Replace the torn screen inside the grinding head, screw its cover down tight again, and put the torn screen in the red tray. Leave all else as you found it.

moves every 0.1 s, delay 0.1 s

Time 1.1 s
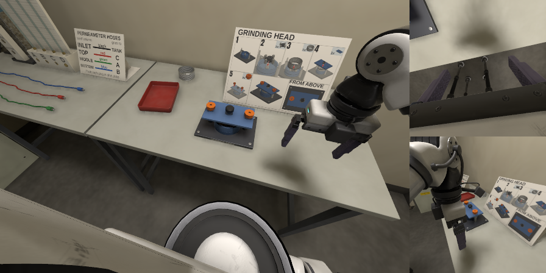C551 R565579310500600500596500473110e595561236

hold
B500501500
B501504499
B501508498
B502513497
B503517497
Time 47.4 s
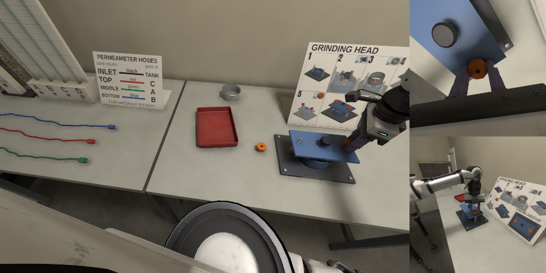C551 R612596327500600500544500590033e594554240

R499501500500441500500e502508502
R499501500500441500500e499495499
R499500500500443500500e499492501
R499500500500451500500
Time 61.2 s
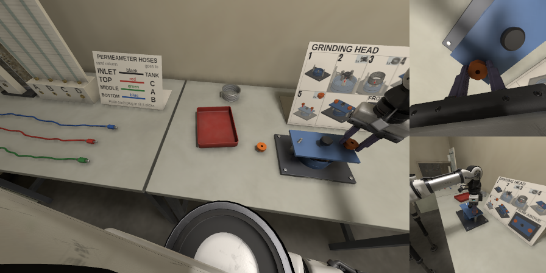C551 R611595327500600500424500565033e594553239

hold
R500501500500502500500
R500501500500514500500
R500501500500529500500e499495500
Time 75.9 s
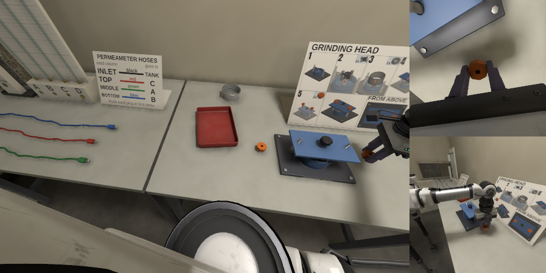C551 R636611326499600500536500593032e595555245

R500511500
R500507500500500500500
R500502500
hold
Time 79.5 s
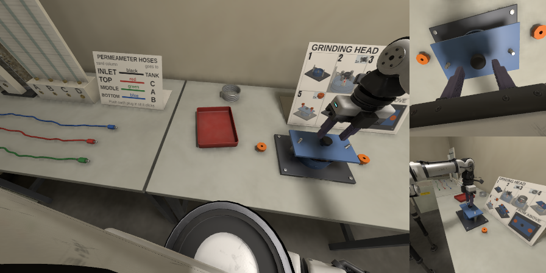C551 R593588328500600500599500488052e590539239

R501509500
R501515501
R501519501
R500517501
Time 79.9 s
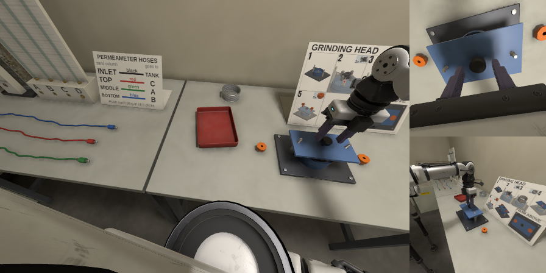C551 R593592328500600500599500488052e590540239

R500512501
R500506501
R500502501
hold
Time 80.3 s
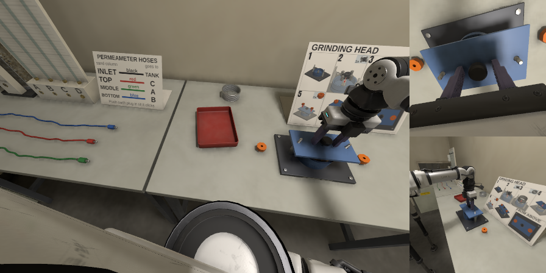C551 R593597329500600500599500488052e591543239

R500500500500500500460
R500500500500500500460
R500500500500500500460
R500500500500500500460
R500500500500500500463
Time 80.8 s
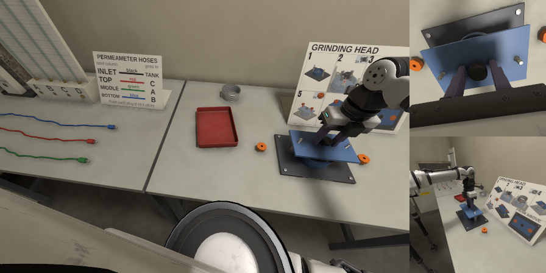C551 R593597329500600500599500488037e592543239

hold
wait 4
R500495500
R500489500e497492499
R500480499
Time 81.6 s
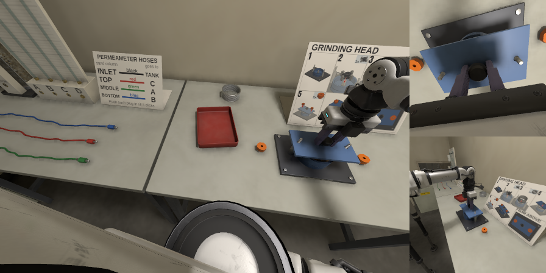C551 R593596329500600500599500488031e591543239

R500475498
R500477499
R500484500
R500492500
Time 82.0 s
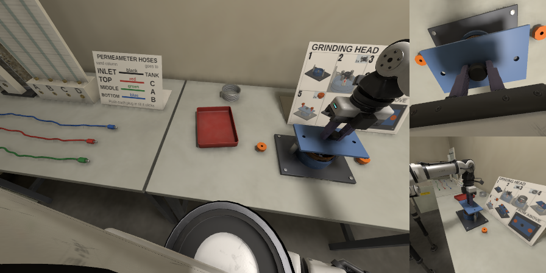C551 R593588328500600500599500488031e590539239

hold
R500498500
hold
R500498499
R505499497
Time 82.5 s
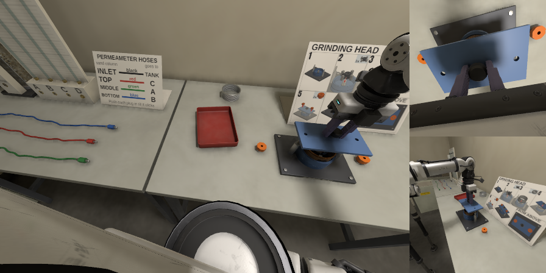C551 R593586328500600500599500488031e590538239

R512499493e499500493
R524499485e498501488
R534499478e498504483
R542499472e498507482
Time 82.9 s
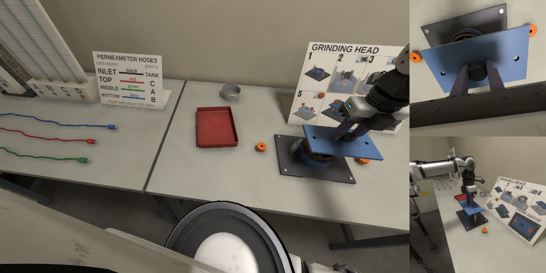C551 R600586324500600500599500489031e590539237

R546499470500501500500e498507483
R548499470e499507487
R548499472e500505492
R548497473e500504496
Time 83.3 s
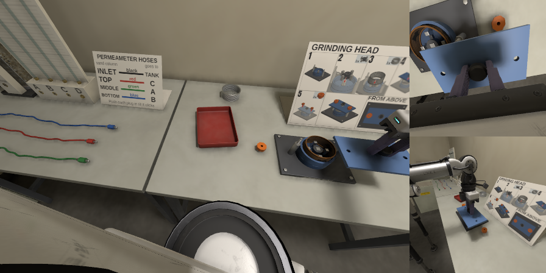C551 R620586312499600500599501488031e589542230

R548496473e501504499
R547500472e502505501
R543507474e503507502
R532523481e504514500
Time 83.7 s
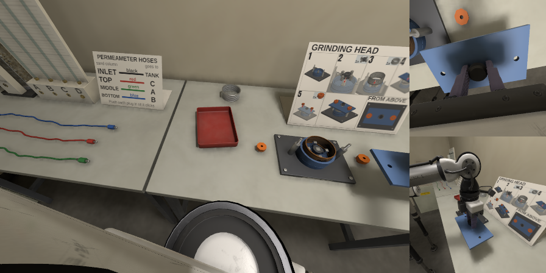C551 R640587301499600500599501488031e590545229

R521537490e505519499
R511544497e504521497
R504544500e504521497
R500536500e502519495
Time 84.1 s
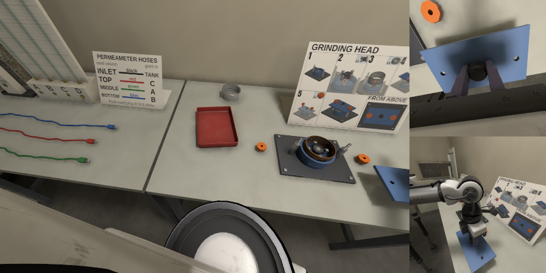C551 R649602297500600500599500488031e592552229

R499525500e501513496
R498516500e500507497
R498511499
hold
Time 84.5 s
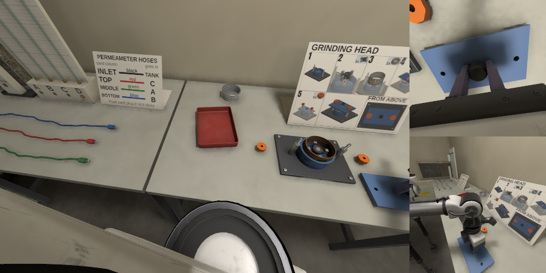C551 R648613297500600500599500488031e592558227

R500500500
hold
hold
R500500500500500500519
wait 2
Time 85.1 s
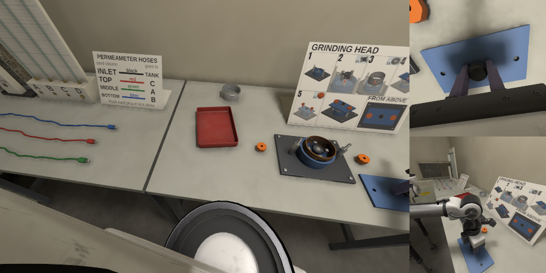C551 R648615297500600500599500488031e592559227

hold
hold
hold
R500500500
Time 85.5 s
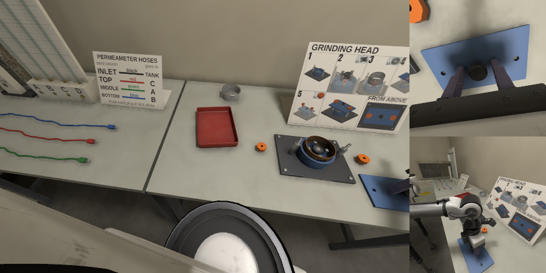C551 R648614297500600500599500488050e592559227

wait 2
R500494499
R500486499500498500500
R499471500500493500500
R498460500500486500500e498480504
R497451501500478500500e496477504
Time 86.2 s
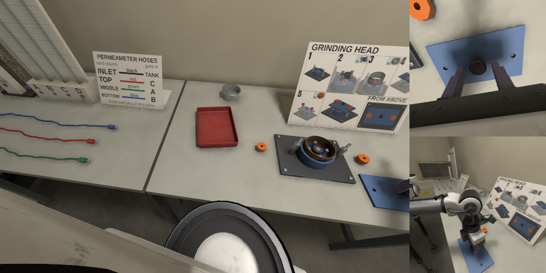C551 R648606297500600500600500495050e592554227

R493449503500473500540e496476506
R481459511500472500540e496480504
R468473519500473500540
R459487526500473500540
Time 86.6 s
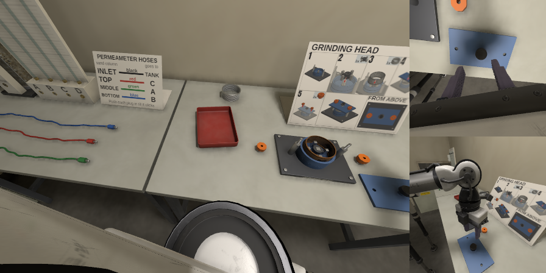C551 R644588299500600501596500527057e590547229

R456496530500471500538e501499504
R454500532500470501500e502499508
R452500533500470501500e503500511
R451500531500470500500e504501513
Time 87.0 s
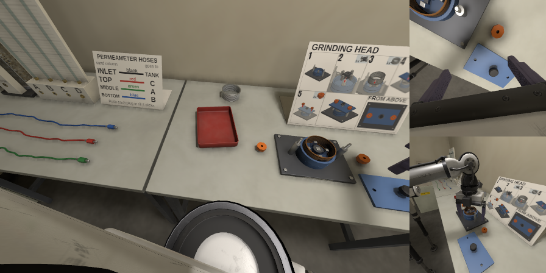C551 R626585311500600500577500564110e590546230

R451500530500470500500e505503515
R452499529500471501500e505502518
R455500528500473501500e504500519
R465503521500478500500
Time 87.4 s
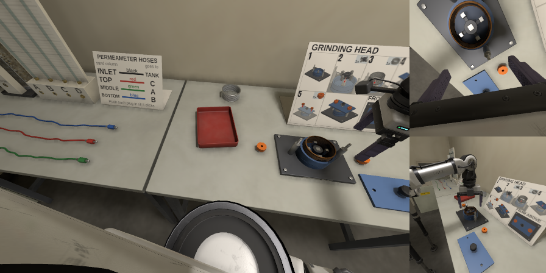C551 R605585323500600500542500591110e592546236

R476506514500483500500
R488510506500488501500
R495513501500491501500
R499509499
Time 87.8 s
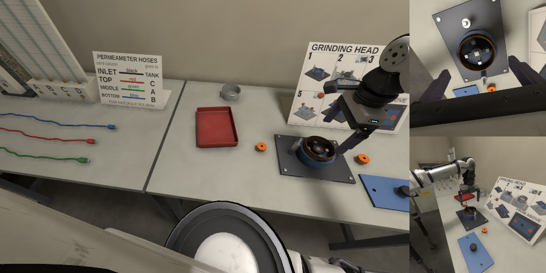C551 R594588329500600500515501599110e593549241

hold
hold
R500506500
R500514500
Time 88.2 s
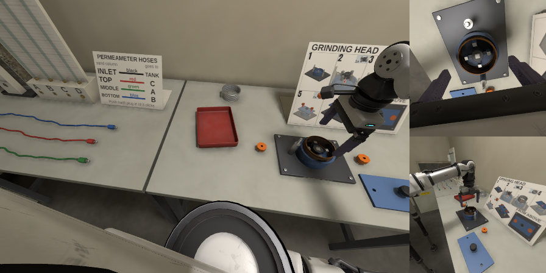C551 R594590329499600500512500599110e594550241

R500522499e501508495
R500526499
R500524500
R500518500
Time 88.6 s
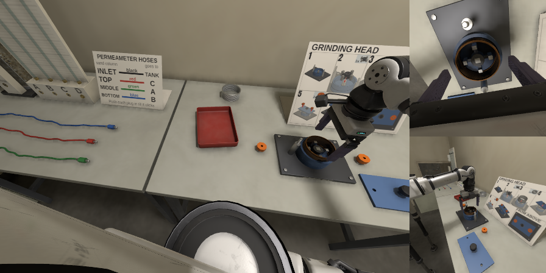C551 R594598329499600500513500599110e594553240

R500509500
hold
hold
R500500500500500500460
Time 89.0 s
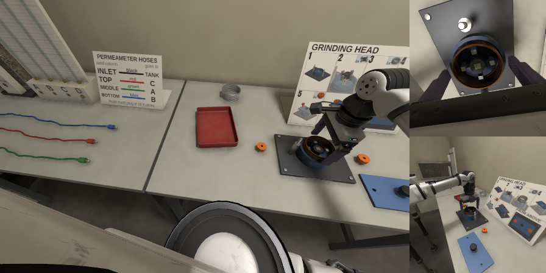C551 R594603329499600500513500599110e595556240

R500500500500500500460
R500500500500500500460
R500500500500500500460
R500500500500500500460
R500500500500500500490
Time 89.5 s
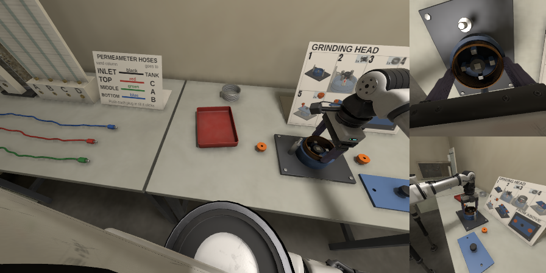C551 R594603329499600500513500599090e595556240

R500500500500500500490
R500500500500500500490
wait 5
R501494500
R501487500
R500478501e498487501
R499471501e497483502
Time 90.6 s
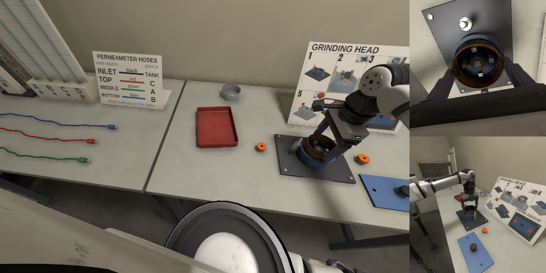C551 R594599329499600499513501599090e595555240

R499466500e496481502
R498466500
R499473500
R500483500
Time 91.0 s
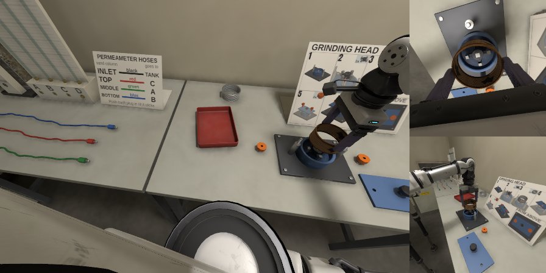C551 R593586329499600500513500599090e593548241

hold
R500498500
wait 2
R495500502500499500500
R487501505
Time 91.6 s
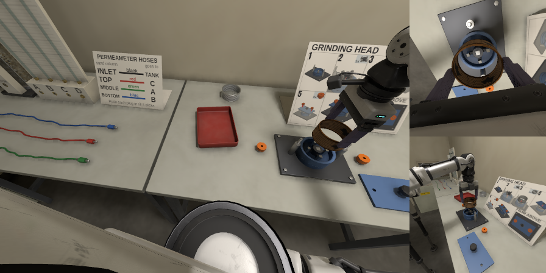C551 R594583329499600500513501599090e593546242

R475501509500498500500e500496507
R465500512500498500500e499492511
R457500515500498500500e499492517
R452500518500497500500e500494522
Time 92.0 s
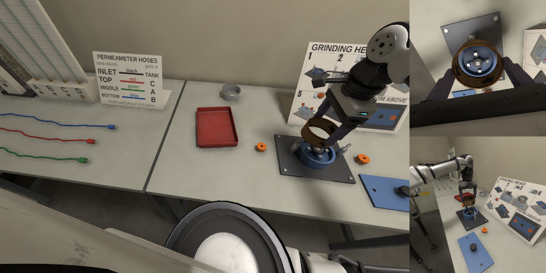C551 R584583332500600500510500599090e593545245

R450500519500497500500e499493527
R449501519500497500500e498492529
R449501519500497500500e496491532
R448501520500497501500e494491535
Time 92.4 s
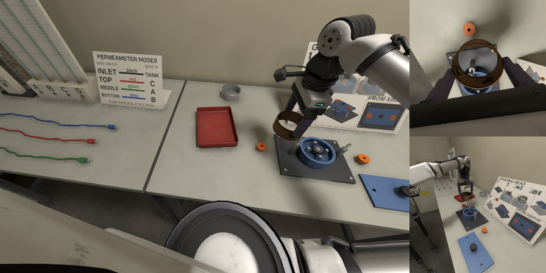C551 R563584339500600500506500600090e592541256

R449501520500497501500e492491537
R451500521501497500500e490491538
R451499520501497500500e488491539
R450498518500496501500
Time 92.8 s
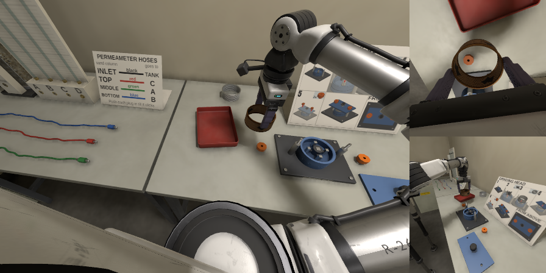C551 R541584347500600500502500600090e588537271

R450498517500496501500e487506545
R452501516500497500500e485507544
R458509516500497500500
R465517514
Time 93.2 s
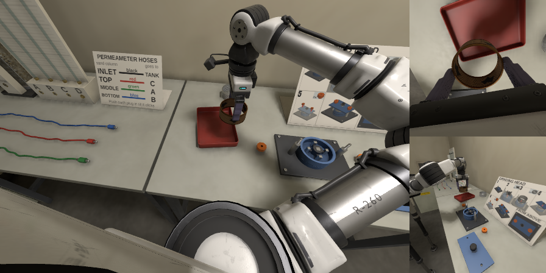C551 R520584354500600499497501600090e581538289

R477527510501498501500
R488533506501498500500e498513512
R496528502500498500500e501510505
R500517500
